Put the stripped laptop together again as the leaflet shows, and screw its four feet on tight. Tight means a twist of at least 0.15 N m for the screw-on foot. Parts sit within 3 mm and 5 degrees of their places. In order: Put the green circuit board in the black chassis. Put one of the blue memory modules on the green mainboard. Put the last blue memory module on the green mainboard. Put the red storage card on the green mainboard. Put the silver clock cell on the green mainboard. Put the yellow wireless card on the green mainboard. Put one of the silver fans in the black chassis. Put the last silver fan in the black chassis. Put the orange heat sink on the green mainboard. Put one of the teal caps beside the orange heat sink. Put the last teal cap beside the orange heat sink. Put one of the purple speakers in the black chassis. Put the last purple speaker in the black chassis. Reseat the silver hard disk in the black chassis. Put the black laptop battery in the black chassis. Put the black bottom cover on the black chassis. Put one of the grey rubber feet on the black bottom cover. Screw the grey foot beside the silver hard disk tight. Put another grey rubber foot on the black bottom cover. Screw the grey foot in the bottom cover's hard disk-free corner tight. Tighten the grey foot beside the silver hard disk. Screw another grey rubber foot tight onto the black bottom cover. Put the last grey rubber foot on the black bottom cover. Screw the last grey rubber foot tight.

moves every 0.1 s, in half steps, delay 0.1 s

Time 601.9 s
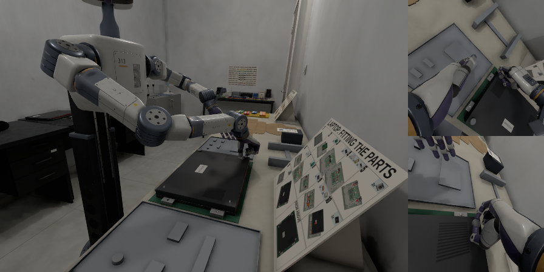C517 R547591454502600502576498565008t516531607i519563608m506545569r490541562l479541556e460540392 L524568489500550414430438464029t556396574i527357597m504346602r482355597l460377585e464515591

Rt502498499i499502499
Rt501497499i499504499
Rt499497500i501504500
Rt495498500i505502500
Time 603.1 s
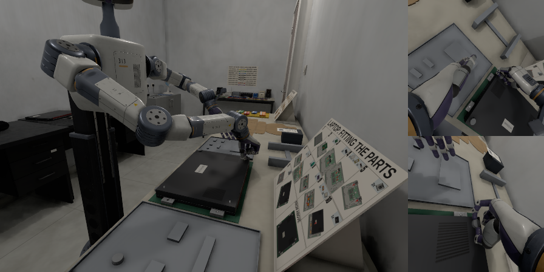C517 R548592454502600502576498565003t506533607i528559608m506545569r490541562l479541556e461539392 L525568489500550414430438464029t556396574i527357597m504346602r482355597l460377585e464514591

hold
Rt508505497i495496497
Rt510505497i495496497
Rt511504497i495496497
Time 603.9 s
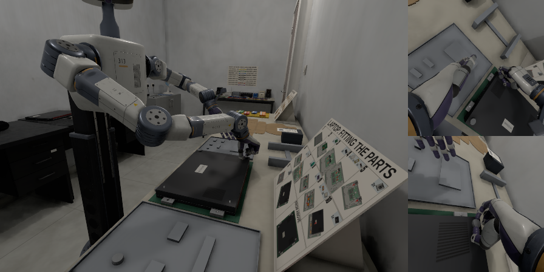C517 R547592454502600502576498566008t514531608i518564609m506545569r490541562l479541556e461540392 L524568489500550414430438464029t556396574i527357597m504346602r482355597l460377585e464515591

Rt504497499i500503499
Rt503496499
Rt498498499i503503500
Rt492500500i508500500
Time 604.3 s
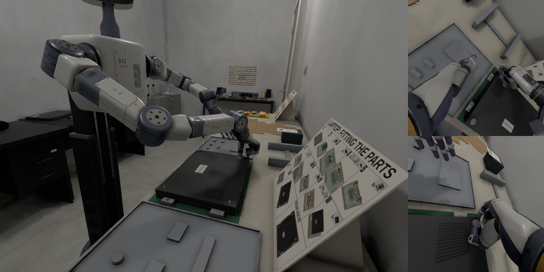C517 R548592454501600502576498565014t517527606i519567608m506545569r490541562l479541556e461540393 L525568489500550414430438464029t556396574i527357597m504346602r482355597l460377585e464515591

Rt488502500i511497500
Rt489503500i509496500
Rt495505500i504494500
Rt502507500i499493499
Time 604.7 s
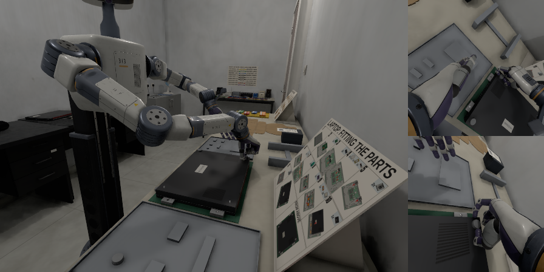C517 R548592454501600502576498565008t504530606i530563608m506545569r490541562l479541556e461540392 L525568489500550414430438464029t556396574i527357597m504346602r482355597l460377585e464514591

Rt505509499i495491498
Rt507507499i495493498
Ri496495498
Rt507505497
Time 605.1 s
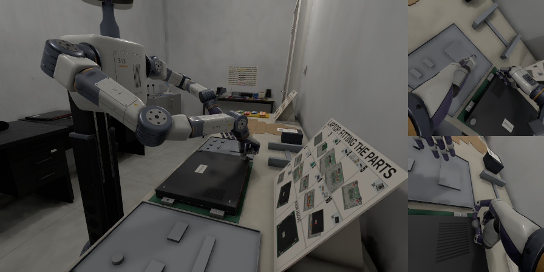C517 R548591454502600502576498565004t507533608i528559608m506545569r490541562l479541556e461539392 L524568489500550414430438464029t556396574i527357597m504346602r482355597l460377585e464514591

Rt507505497i496496497
Rt508505497i495496497
Rt509504497i494496497
Rt510504497i495495497
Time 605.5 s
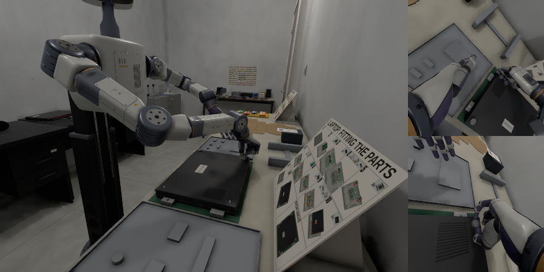C517 R548591454502600502576498565006t509533607i524562609m506545569r490541562l479541556e461539392 L525568489500550414430438464029t556396574i527357597m504346602r482355597l460377585e464514591

Rt510505497i496494497
Rt510505497i497493497
Rt506498499i497499499
Rt504498499i498502499
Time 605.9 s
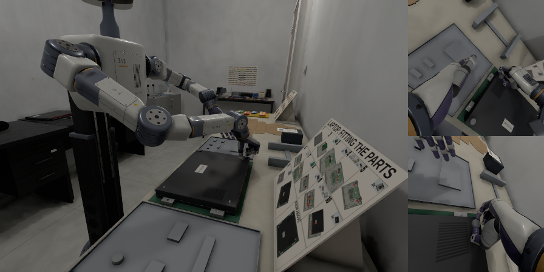C517 R547591454502600502575498566009t514530608i518564609m506545569r490541562l479541556e461539392 L524568489500550414430438464029t556396574i527357597m504346602r482355597l460377585e464514591

Rt504497499i499504499
R502500501t501497499i502504499
Rt495499500i506501500
R500498500t489501500i510498500
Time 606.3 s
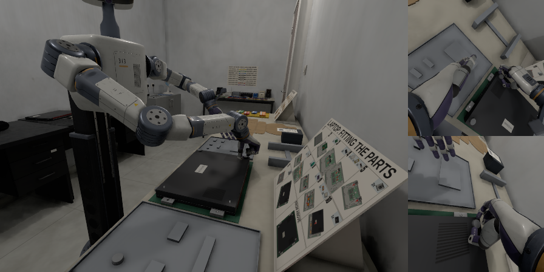C517 R548592454501600502576498565014t516527606i520567608m506545569r490541562l479541556e461539393 L525568489500550414430438464029t556396574i527357597m504346602r482355597l460377585e464515591

Rt488503500i511495500
Rt492504500i506495500
Rt499506500i501494499
Rt504508499i496492498
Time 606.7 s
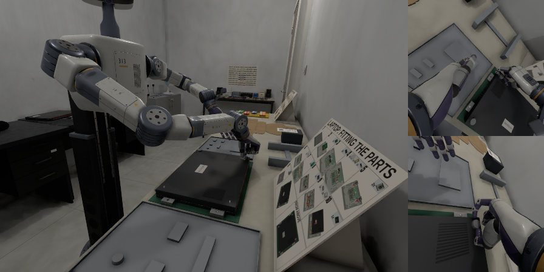C517 R548591454501600502576498565007t504531607i530561608m506545569r490541562l479541556e461539392 L525568489500550414430438464029t556396574i527357597m504346602r482355597l460377585e464514591

Rt506509498i495492497
Rt506506498
Rt507505498i496495497
hold
Rt508505497i495496497
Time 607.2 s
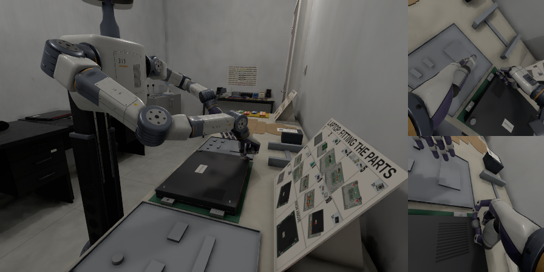C517 R548591454502600502576498565004t507533607i527559608m506545569r490541562l479541556e461539392 L525568489500550414430438464029t556396574i527357597m504346602r482355597l460377585e464514591

Rt509504497i495496497
Rt509504497i494496497
Rt510504497i495495497
Rt510505497i496494497
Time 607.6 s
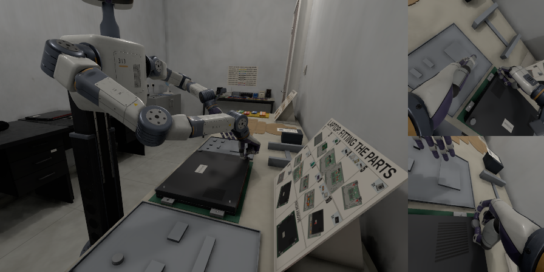C517 R548591454502600502576498565006t509532607i522563609m506545569r490541562l479541556e461539392 L525568489500550414430438464029t556396574i527357597m504346602r482355597l460377585e464514591

hold
Rt506497499i498501499
Rt505496499i499504499
Rt503497499i501504499
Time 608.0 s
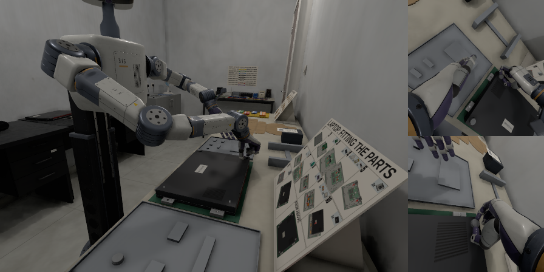C517 R548591454501600502576498565010t516529607i518564608m506545569r490541562l479541556e461539392 L525568489500550414430438464029t556396574i527357597m504346602r482355597l460377585e464515591

R500500503t497498500i504503500
Rt491500500i509499500
Rt488502500i511496500
Rt490504500i508495500
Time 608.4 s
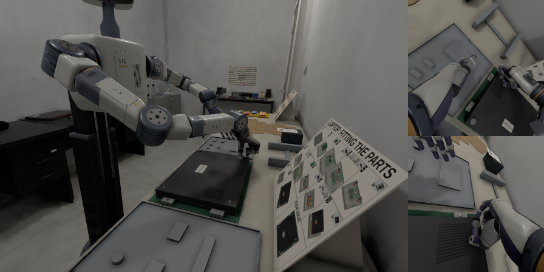C517 R548591454501600502576498565013t511527607i525566608m506545569r490541562l479541556e461539393 L525568489500550414430438464029t556396574i527357597m504346602r482355597l460377585e464514591

Rt496505500i502494500
Rt502507499i497493498
Rt506509498i495492497
Rt507507499i496494498
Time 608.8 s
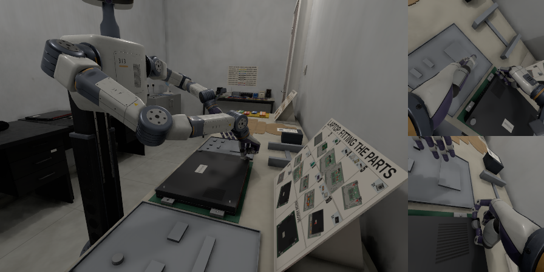C517 R548591454501600502576498565004t505533607i528559607m506545569r490541562l479541556e461539392 L525568489500550414430438464029t556396574i527357597m504346602r482355597l460377585e464514591

hold
Rt507505498i496495498
Rt508505497i496496497
Rt508505497i495496497
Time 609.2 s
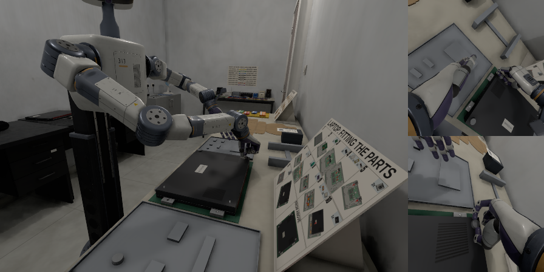C517 R548591454502600502576498565004t507532608i526559608m506545569r490541562l479541556e461539392 L525568489500550414430438464029t556396574i527357597m504346602r482355597l460377585e464514591

Rt509505497i495496497
Rt509505497i495495497
Rt510505496
Rt510505496i497493496
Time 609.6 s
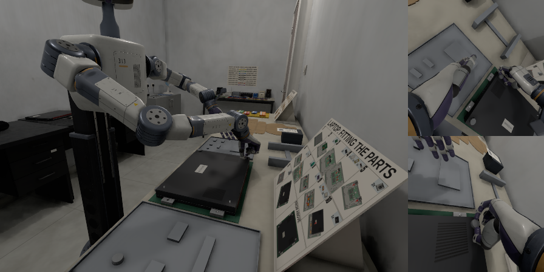C517 R548591454502600502576498565007t510532608i521563609m506545569r490541562l479541556e461539392 L525568489500550414430438464029t556396574i527357597m504346602r482355597l460377585e464514591

Rt507498499i498500499
Rt506497499i499503499
Rt504496499i500505499
R497498503t500497500i503504500
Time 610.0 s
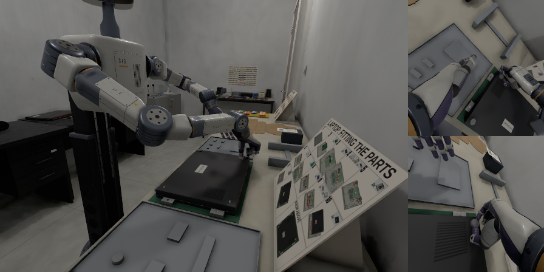C517 R548591454501600502576498565011t516529607i518565608m506545569r490541562l479541556e461539392 L525568489500550414430438464029t556396574i527357597m504346602r482355597l460377585e464515591

Rt494499500i507501500
Rt489502500i511497500
Rt489503500i510495500
Rt494504500i505495500
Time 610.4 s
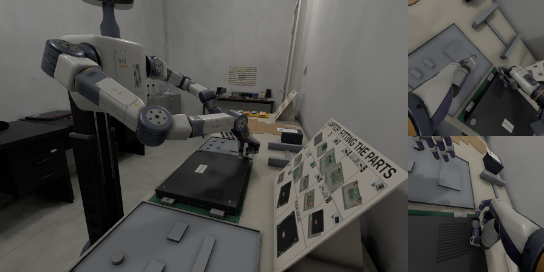C517 R548591454501600502576498565012t509528607i527566608m506545569r490541562l479541556e461539392 L525568489500550414430438464029t556396574i527357597m504346602r482355597l460377585e464514591

Rt500506499i499493499
Rt504509499i495492498
Rt505508498i495492497
R502500501t506506499i497495498
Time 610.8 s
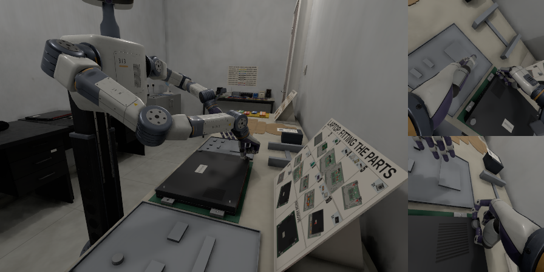C517 R547591454501600502576498565004t506533607i528559608m506545569r490541562l479541556e461539392 L525568489500550414430438464029t556396574i527357597m504346602r482355597l460377585e464514591

Ri496495497
Rt507505498
Rt508504497i495496497
Rt510504497i495496497
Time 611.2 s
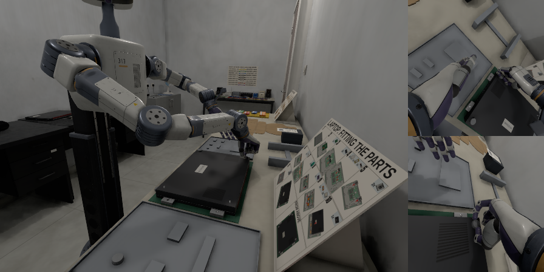C517 R547591454501600502576498565004t507533607i526560608m506545569r490541562l479541556e461539392 L524568489500550414430438464029t556396574i527357597m504346602r482355597l460377585e464514591

Rt510504497i494496497
Rt509504497
Rt509505496i496493496
hold
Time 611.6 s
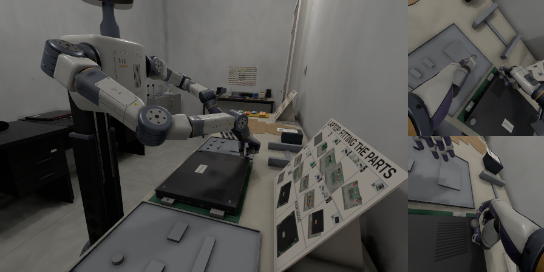C517 R548591454502600502576498566008t512531608i520564609m506545569r490541562l479541556e461539392 L525568489500550414430438464029t556396574i527357597m504346602r482355597l460377585e464514591

Rt506497499i498501499
Rt505496499i500504499
Rt502496500i501504500
Rt495498500i505502500
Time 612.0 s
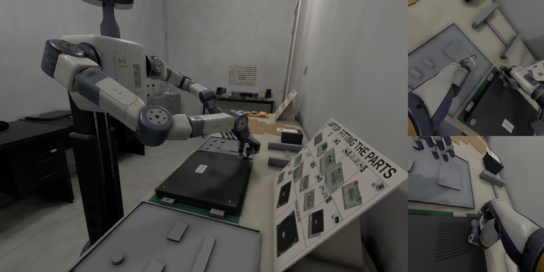C517 R548591454501600502576498565013t518527607i518567608m506545569r490541562l479541556e461539392 L525568489500550414430438464029t556396574i527357597m504346602r482355597l460377585e464515591

Rt490501500i510499500
Rt488503500i511496500
Rt492504500i507495500
Rt498505500i502494499
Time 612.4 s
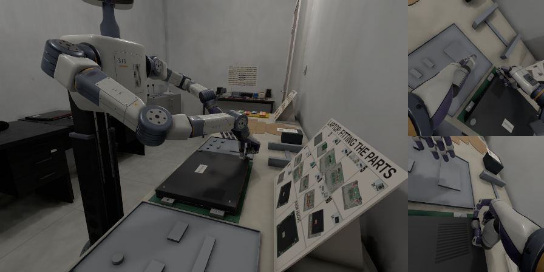C517 R548591454501600502576498565009t505529607i530563608m506545569r490541562l479541556e461539392 L525568489500550414430438464029t556396574i527357597m504346602r482355597l460377585e464514591

Rt504508499i497492498
Rt506509498i495492497
Rt506506498
Rt506505498i496496498
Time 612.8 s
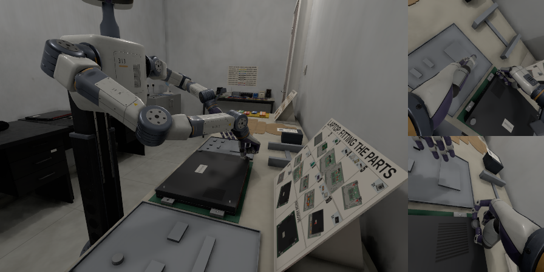C517 R548591454501600502576498565003t506533607i528559608m506545569r490541562l479541556e461539392 L524568489500550414430438464029t556396574i527357597m504346602r482355597l460377585e464514591

Rt507505498
Rt507505497i495496497
Rt509504497i495496497
Rt509504497i494496497
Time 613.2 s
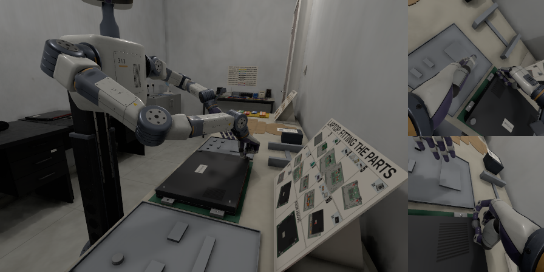C517 R547591454501600502575498566005t508533607i525561609m506545569r490541562l479541556e461539392 L524568489500550414430438464029t556396574i527357597m504346602r482355597l460377585e464514591

Rt510504497
Rt509505497i496494496
Ri497494496
Rt504505496i498496497
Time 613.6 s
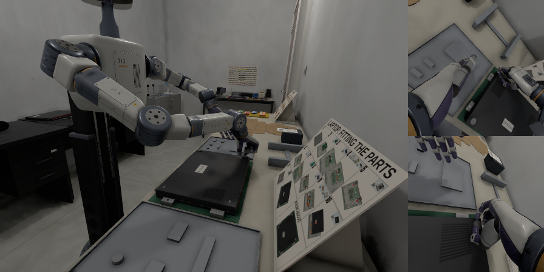C517 R546591456501600502575498566006t518532607i520560608m506545569r490541562l479541556e461540392 L524568489500550414430438464029t556396574i527357597m504346602r482355597l460377585e464515591

Rt500500498i498502499
Rt499496500i499507501
Rt499495500i499508501
hold
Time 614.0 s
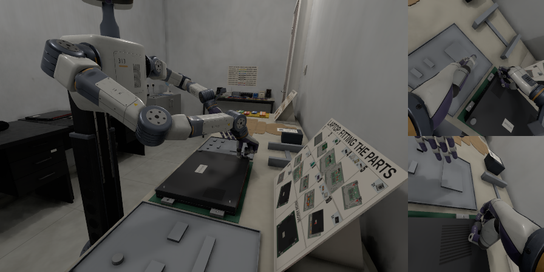C517 R547591454502600501576498565012t518528607i518565608m506545569r490541562l479541556e461539392 L524568489500550414430438464029t556396574i527357597m504346602r482355597l460377585e464514591

hold
hold
hold
Rm500500501
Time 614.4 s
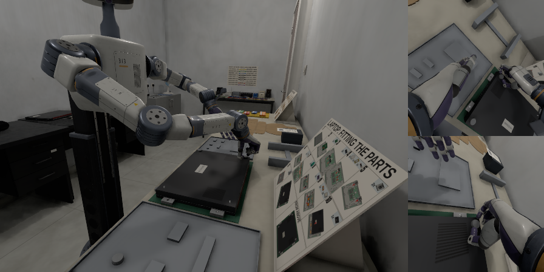C517 R548591454502600502576498565015t518526606i518568608m506545569r490541562l479541556e461539392 L525568489500550414430438464029t556396574i527357597m504346602r482355597l460377585e464514591

Rt499499500i499501500m500499504r500499503l500499503
Rm500499504l500498503
Rt499497500i499502500m500499503r500500502l500498503
Ri500502500r500500502
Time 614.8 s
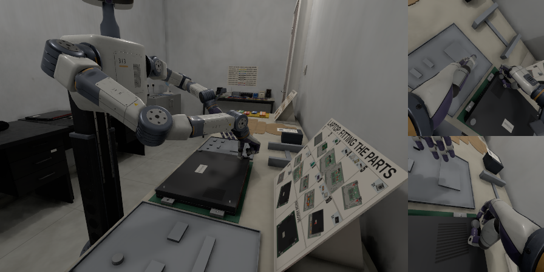C517 R548591454501600502576498565016t517525606i517569608m506544574r490540565l479539559e461539392 L525568489500550414430438464029t556396574i527357597m504346602r482355597l460377585e464514591

R500502500r500500501l500500501
Re504494495
R500502500
R501502498e504490493
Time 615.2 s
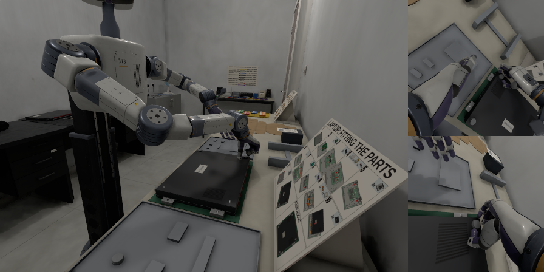C517 R548591454501600502576498565018t517523606i517570608m506543574r490540566l478539560e461538392 L525568489500550414430438464029t556396574i527357597m504346602r482355597l460377585e464515591

hold
R500502500
hold
R500502500
